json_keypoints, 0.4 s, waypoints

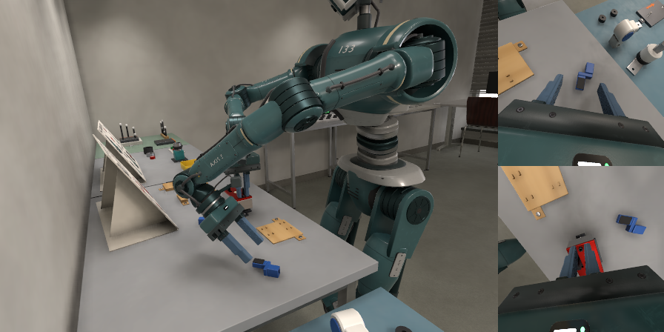R 402 -54 81, 0 0 -100, 100 7 0, 14. L 448 207 50, -56 42 -71, 60 80 0, 66. Base. Camera 584 782 421, -23 -93 -28, -96 26 -7
{"right": {"points": [401.9, -54.1, 201.0, 385.4, -55.4, 80.9, 419.4, -52.9, 81.1]}, "left": {"points": [515.4, 157.2, 135.8, 473.6, 241.9, 50.2, 422.3, 172.9, 50.2]}, "base": [0.0, 0.0, 0.000]}

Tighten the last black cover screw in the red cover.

{"right": {"points": [401.7, -54.3, 201.8, 393.2, -68.5, 81.7, 411.0, -39.5, 81.8]}, "left": {"points": [515.3, 157.3, 136.1, 473.4, 241.9, 50.5, 422.2, 173.0, 50.5]}, "base": [-0.3, 0.2, 0.000]}
